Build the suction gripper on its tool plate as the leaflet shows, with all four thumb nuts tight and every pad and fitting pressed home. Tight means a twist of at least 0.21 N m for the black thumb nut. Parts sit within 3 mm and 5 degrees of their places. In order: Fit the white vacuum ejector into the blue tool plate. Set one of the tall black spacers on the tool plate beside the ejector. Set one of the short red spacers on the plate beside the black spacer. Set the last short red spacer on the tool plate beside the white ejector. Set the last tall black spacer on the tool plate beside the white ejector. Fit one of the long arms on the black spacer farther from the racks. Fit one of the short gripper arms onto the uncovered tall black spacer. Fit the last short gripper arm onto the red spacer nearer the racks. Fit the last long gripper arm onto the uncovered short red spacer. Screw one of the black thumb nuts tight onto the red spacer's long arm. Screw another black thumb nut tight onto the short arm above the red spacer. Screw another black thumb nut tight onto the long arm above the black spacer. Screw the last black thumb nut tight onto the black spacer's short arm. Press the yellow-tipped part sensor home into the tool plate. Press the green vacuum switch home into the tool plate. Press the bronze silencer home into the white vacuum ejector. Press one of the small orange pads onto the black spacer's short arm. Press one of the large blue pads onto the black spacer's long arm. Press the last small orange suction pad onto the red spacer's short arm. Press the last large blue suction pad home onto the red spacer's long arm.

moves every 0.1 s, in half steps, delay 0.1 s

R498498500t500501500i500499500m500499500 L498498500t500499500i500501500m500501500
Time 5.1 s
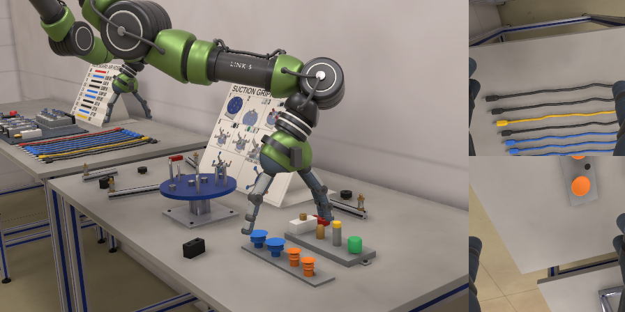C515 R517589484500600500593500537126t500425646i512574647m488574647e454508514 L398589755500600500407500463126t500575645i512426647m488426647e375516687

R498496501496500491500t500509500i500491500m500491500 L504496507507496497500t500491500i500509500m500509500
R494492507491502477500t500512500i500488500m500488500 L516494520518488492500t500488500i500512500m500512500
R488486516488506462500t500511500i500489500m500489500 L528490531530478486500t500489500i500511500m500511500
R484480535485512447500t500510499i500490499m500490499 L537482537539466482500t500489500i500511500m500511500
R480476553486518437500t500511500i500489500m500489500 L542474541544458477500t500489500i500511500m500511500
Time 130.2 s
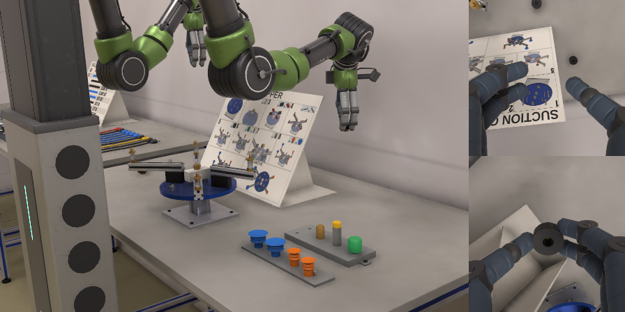C515 R563570605501600500507500400020t500481645i512518647m488517646e500531530 L467536677500600500466500594036t500527645i512474647m488474647e426535612

R457350498502488499500
R422380498503476497500
R385418498506462493500
R356456500506446493500
R340480500508436494500
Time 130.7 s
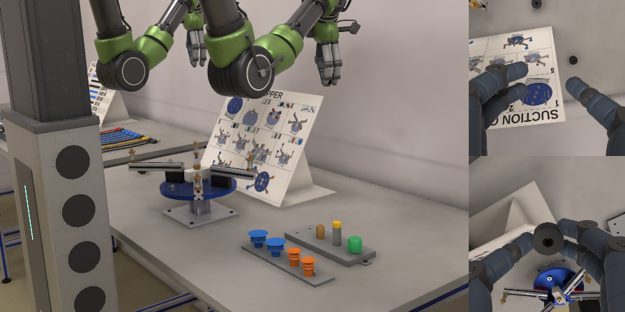C515 R549544605504600504523503403020t500481645i512518647m488517646e499531532 L467536677500600500466500594036t500527645i512474647m488474647e426535612

R336496499506428493500
R336506499503422495500
R340520500499418496500
R345538503494414499500
R354562503492418500500
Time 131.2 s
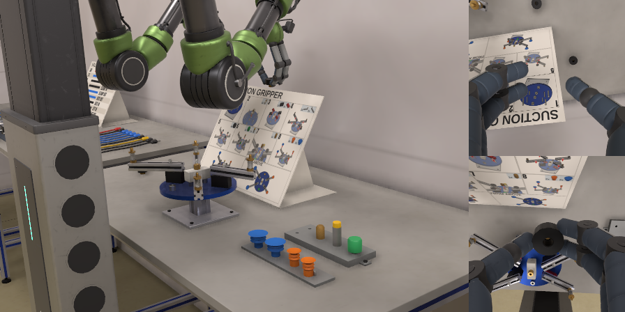C515 R515544605506599509571502429020t500481645i512518647m488517646e487534526 L467536677500600500466500594036t500527645i512474647m488474647e426535612

R366586502489426502500
R374602502489438502500
R383614500489450502500
R387618501491462502500
R389620499493472503500
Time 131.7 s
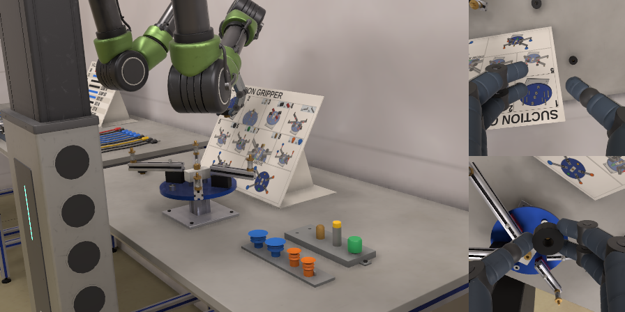C515 R487564606504600503595497470020t500481645i512518647m488517646e480535521 L467536677500600500466500594036t500527645i512474647m488474647e426535613

R400610499495482503500
R417592497498490501500
R443564497500494502500
R468534497
hold
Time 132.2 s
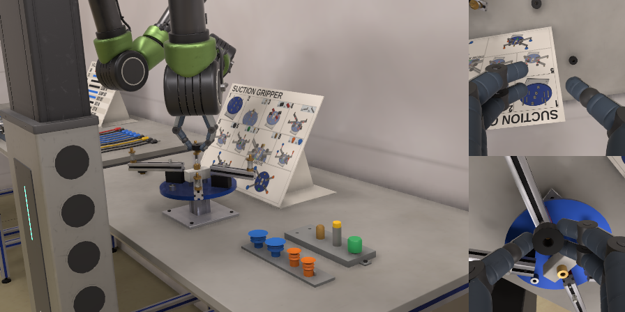C515 R469584606503600499598497481020t500481645i512518647m488517646e477536518 L467536677500600500466500594036t500527645i512474647m488474647e426535613

R496502499
hold
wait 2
R501504496
R501508496500500498500
R503512495
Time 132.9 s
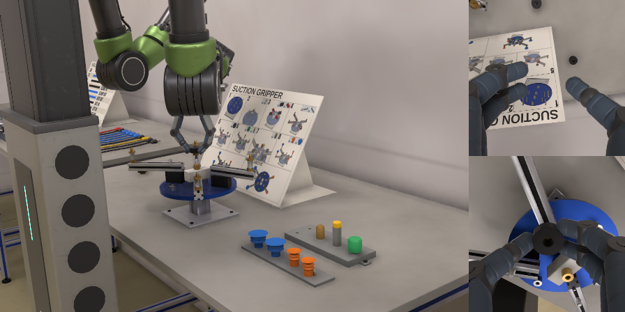C515 R468585607502600500598498482020t500481645i512518647m488517646e477536517 L467536677500600500466500594036t500527645i512474647m488474647e426535613

R501512496501500496500
R501514496
R499514498
R499514498
R499510498
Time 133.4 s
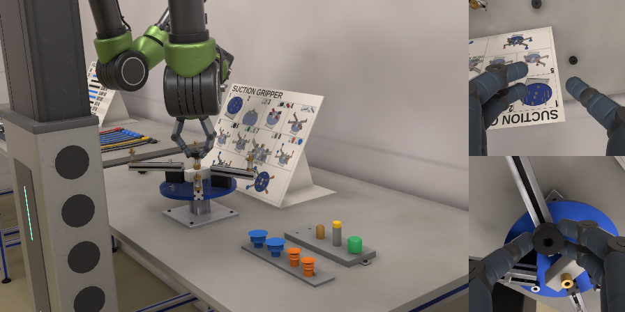C515 R469588606504600500598496482020t500481645i512518647m488517646e477536517 L467536677500600500466500594036t500527645i512474647m488474647e426535613

R500496498
hold
hold
hold
hold
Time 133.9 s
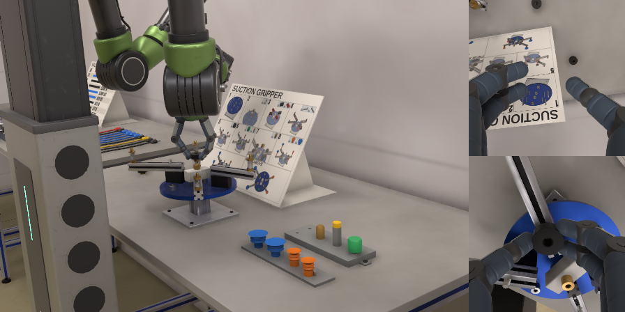C515 R469589606504600500598496482020t500480645i512517646m488517646e477536517 L467536677500600500466500594036t500527645i512474647m488474647e426535613

hold
R500496498t500505498i500495498m500495498
R499496498500500502500t500501500i500499500m500499500
R500496498501500506500t500499500i500501500m500501500
R501498496500500508500t500498500i500503500m500503500
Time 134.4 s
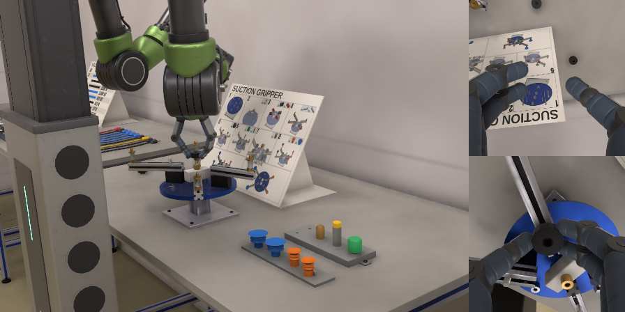C515 R469588606504600500598496482021t500480645i512518646m488517646e477536517 L467536677500600500466500594036t500527645i512474647m488474647e426535613

R508498494t500497500i500504500m500504500
R517498496t500495500i500506500m500506500
R531498515500500502500t500495500i500506500m500506500
R544498533t500496500i500504500m500504500
R559500520
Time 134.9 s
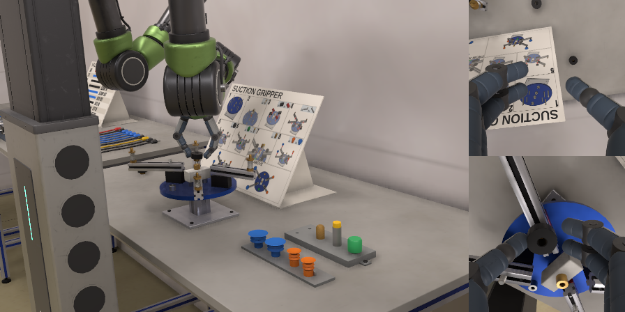C515 R471587607500600500598500482035t500472645i512524647m488523646e478536518 L467536677500600500466500594036t500527645i512474647m488474647e426535613

R566502489
R544500451t500503500
R510500429
R468500435t500501500
R437500463
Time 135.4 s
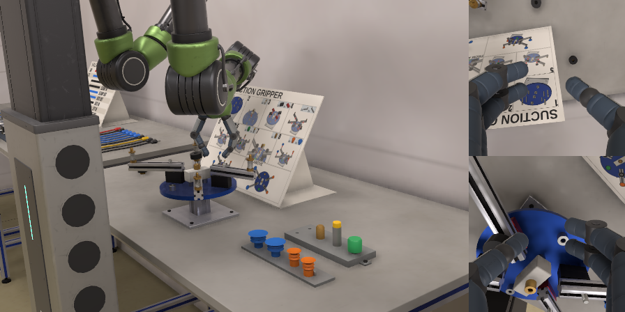C515 R482588604499600500598501481035t500474645i512525647m488525646e478536516 L467536677500600500466500594036t500527645i512474647m488474647e426535613

R432500509
R448500547
R491500568
R530498566t500499501
R560498532t500502500
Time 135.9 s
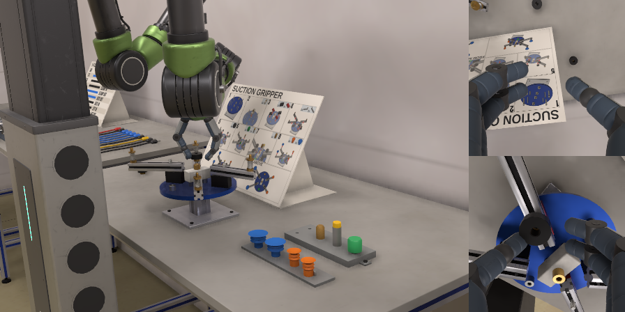C515 R471588605500600499598500482038t500471646i512525647m488525646e478536517 L467536676500600500466500594036t500527645i512474647m488474647e426535613

R570498492t500505500
R549500450t500506499
R515500426t500507499
R468500433
R439500461
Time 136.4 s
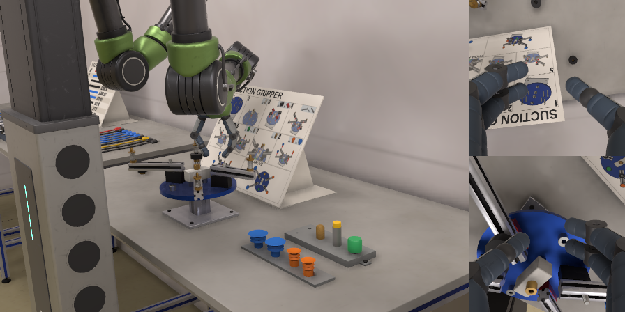C515 R482588604499600500598501481033t500476645i512525647m488525646e478536517 L467536677500600500466500594036t500527645i512474647m488474647e426535613

R434500509t500499500
R452500546t500497500
R491500568
R531498569t500496501
R562500535t500501500
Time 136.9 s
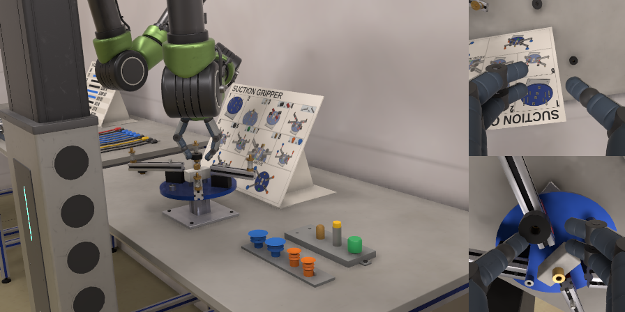C515 R471588604500600500598500482037t500471646i512525647m488525646e478536517 L467536676500600500466500594036t500527645i512474647m488474647e426535613

R572500492t500504500
R549500450t500506499
R515498426t500506499
R471500432t500504499
R440500459
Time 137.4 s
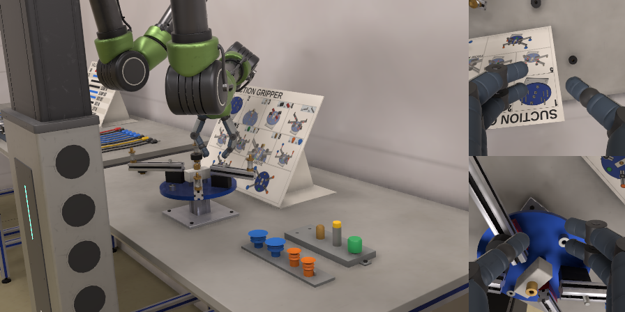C515 R481588604499600500598501481033t500476645i512525647m488525646e478536517 L467536677500600500466500594036t500527645i512474647m488474647e426535613

R435500507t500499500
R452500548t500498501
R492500568t500497501
R532498567
R562500533
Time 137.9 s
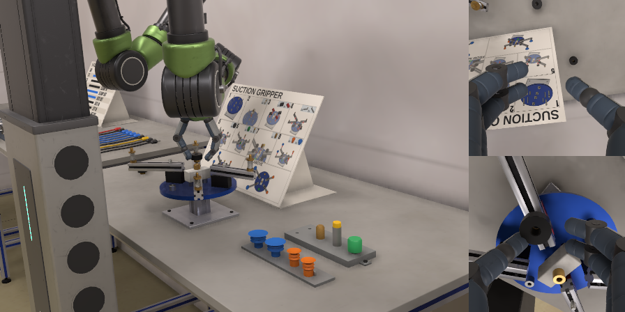C515 R471588605500600499598500482037t500471646i512525647m488525646e478536517 L467536676500600500466500594036t500527645i512474647m488474647e426535613

R572500492t500504499
R549500450t500505499
R515500426t500505499
R471500432t500504499
R440500459
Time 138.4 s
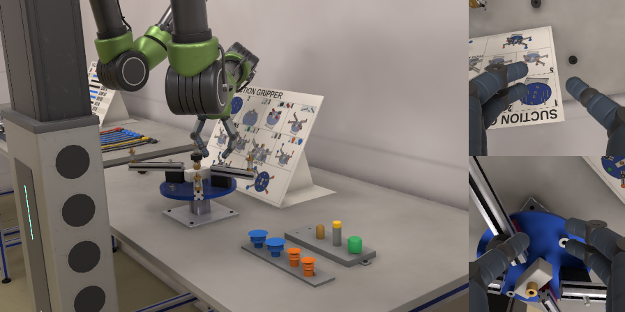C515 R481588604499600500598501481033t500476645i512525647m488525646e478536517 L467536677500600500466500594036t500527645i512474647m488474647e426535613

R435500507t500499500
R447500543t500497501
R471500547t500496501
R488498534t500496501
hold
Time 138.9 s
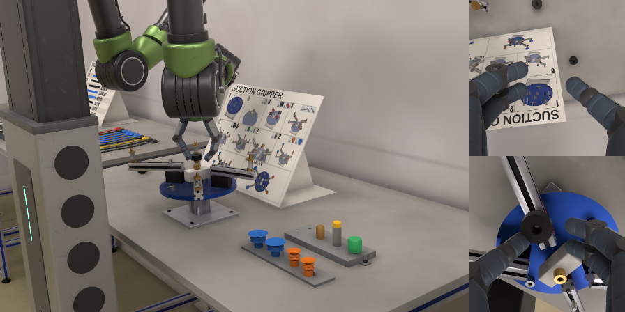C515 R470588604500600500598500482035t500473646i512525647m488525646e477536516 L467536676500600500466500594036t500527645i512474647m488474647e426535613

hold
Rt500501500
hold
hold
hold
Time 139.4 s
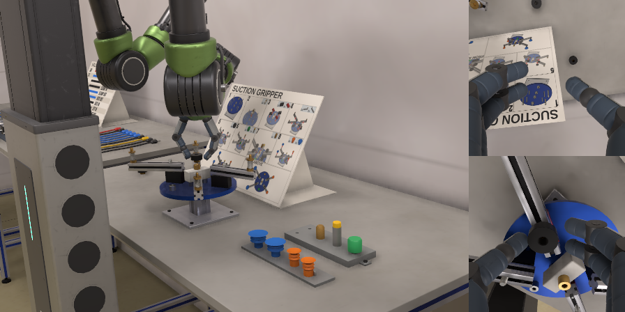C515 R470588606500600500598500482035t500473646i512525647m488525646e478536517 L467536677500600500466500594036t500527645i512474647m488474647e426535613

R500500498
hold
R501500496
hold
hold
